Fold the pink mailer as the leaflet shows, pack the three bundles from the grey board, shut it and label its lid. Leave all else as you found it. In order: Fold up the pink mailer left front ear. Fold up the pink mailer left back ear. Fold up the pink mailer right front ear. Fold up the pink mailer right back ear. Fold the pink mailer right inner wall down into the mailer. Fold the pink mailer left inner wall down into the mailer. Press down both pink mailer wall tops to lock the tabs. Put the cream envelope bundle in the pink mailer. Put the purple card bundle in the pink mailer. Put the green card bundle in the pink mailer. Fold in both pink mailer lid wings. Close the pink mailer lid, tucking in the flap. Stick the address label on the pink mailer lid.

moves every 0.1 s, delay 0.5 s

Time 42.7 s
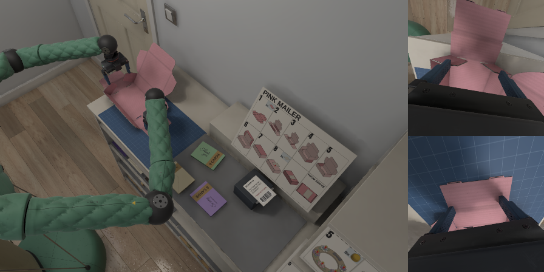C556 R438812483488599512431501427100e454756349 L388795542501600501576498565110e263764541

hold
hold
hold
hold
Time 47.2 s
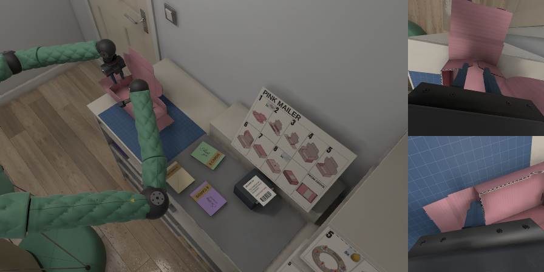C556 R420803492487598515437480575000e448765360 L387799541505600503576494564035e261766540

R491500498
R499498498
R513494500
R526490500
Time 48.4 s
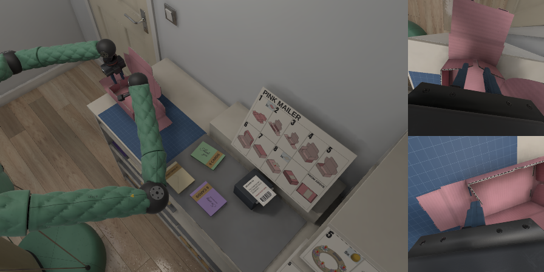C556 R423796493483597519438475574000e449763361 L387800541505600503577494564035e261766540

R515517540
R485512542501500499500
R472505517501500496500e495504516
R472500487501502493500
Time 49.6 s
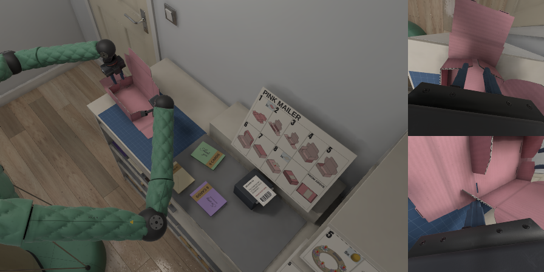C556 R438803496475580554441443557000e447776341 L387799541505600504577494564035e260766540

R502499521501501494500
R504499515
R504499506500500500500
R501498499e500497505
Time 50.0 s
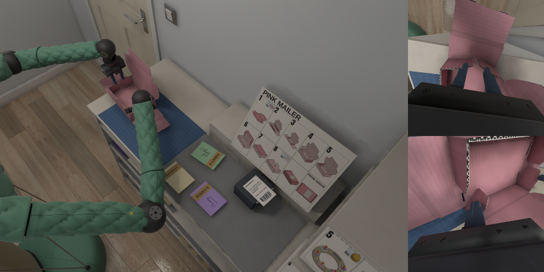C556 R428802505497582557430458558000e446775348 L387800541505600503577494564036e260766540

R497495489
R495491479
R501485470
R509481465498500501500
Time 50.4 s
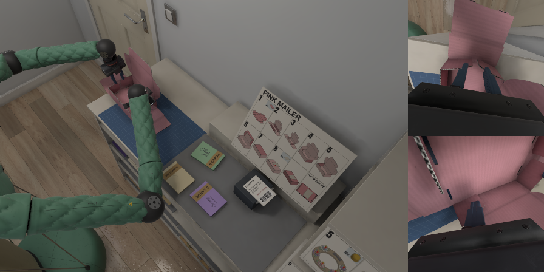C556 R429803514504582557428463558000e444775358 L387799541505600503576494564036e261766540

R518485461487502505500
R524491456475503509500e514470501
R527495452469503510500
R530499449470503508500
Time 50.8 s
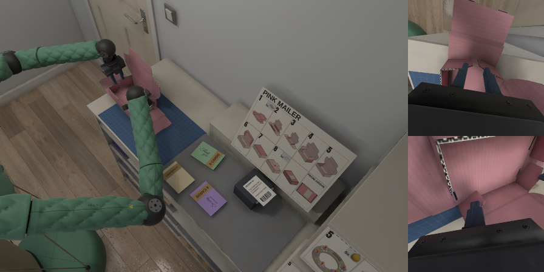C556 R428799506504582558428463558000e447773351 L387800541505600503576494564036e260766540

R535507450475503502500
R537515455482502497500
R532514464487501495500e504491491
R521509477492500496500e503493496
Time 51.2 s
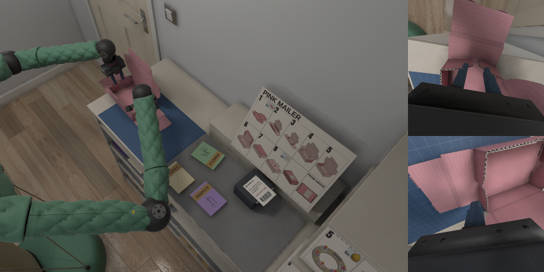C556 R437795487497595531434475571000e452763346 L387800541505600504576494564035e260766540

R511504488
R503502496499500499500
hold
hold
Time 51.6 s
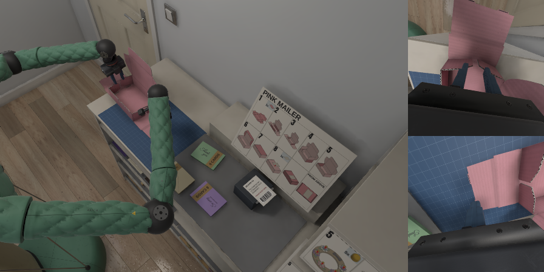C556 R452800468498600503436496577000e455757340 L387800541505600504577494564035e260766540

hold
hold
R499498500
hold
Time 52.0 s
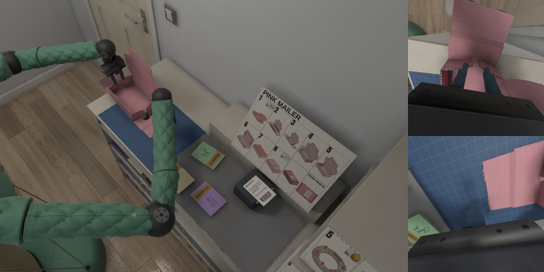C556 R455802465500600500436500577000e456756339 L387800541505600504577494564035e260766540

R499499500
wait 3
R496514503 L499507499
R493528506500499500500 L499510499
R492527507 L499510499
R494518507
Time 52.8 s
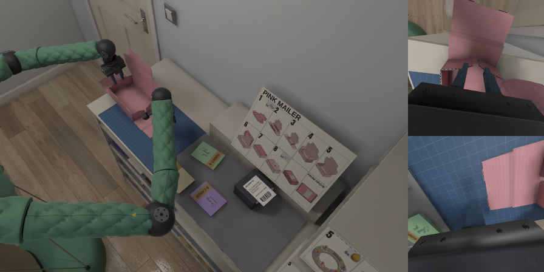C556 R455802466500600500436500577000e456756339 L387800541505600504577494564035e260766540

R495509506
R494503504
R495499503
R496498503
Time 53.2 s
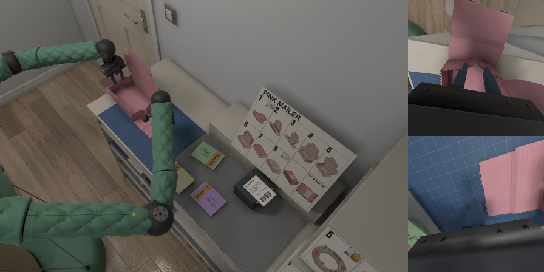C556 R452811468500600500435500576000e454760342 L387800541505600503577494564035e260766540

R497494502500500500500
R497489502
R496486503
R495484504
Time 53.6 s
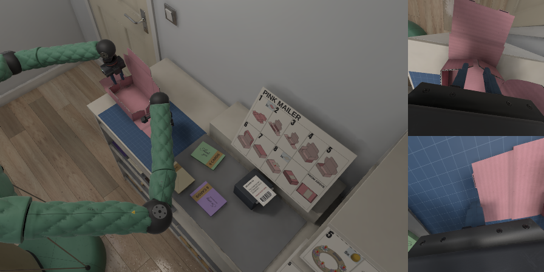C556 R451813470500600500436501577000e453762344 L387800541505600503577494564035e260766540

R493481506e501492511
R492481509
R490483512
R488485514
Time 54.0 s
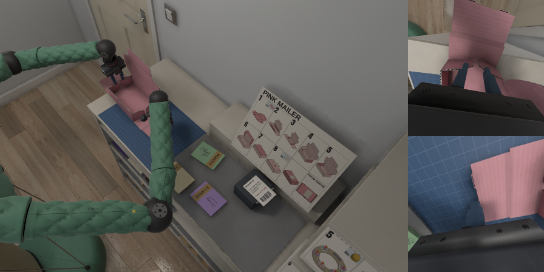C556 R450810470501600499436501577000e453761345 L387800541504600503577494564035e260766540

R486488515
R489493512502500501500
R505503495507500505500
R521513477512500510500
